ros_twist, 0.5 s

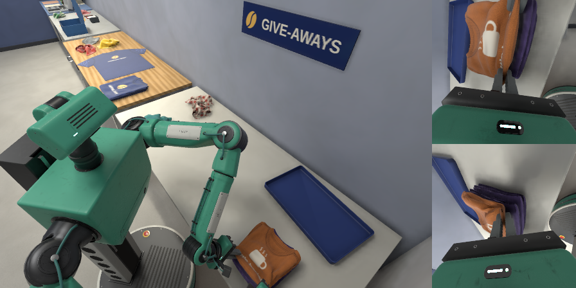R 617 -140 87, 26 63 -73, -51 -55 -66, 8. L 520 -50 85, 62 30 -73, -51 -55 -66, 7. Base. Camera 499 -371 950, -12 72 -69, 99 16 0

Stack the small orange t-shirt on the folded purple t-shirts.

right_twist: {linear: {x: 0.001, y: 0.002, z: 0.002}, angular: {x: 0.00, y: 0.00, z: 0.00}}
right_gripper: {position: 0.035}
left_twist: {linear: {x: -0.001, y: -0.001, z: 0.004}, angular: {x: 0.00, y: 0.01, z: 0.01}}
left_gripper: {position: 0.032}
cmd_vel: {linear: {x: 0.000, y: 0.000}, angular: {z: 0.000}}
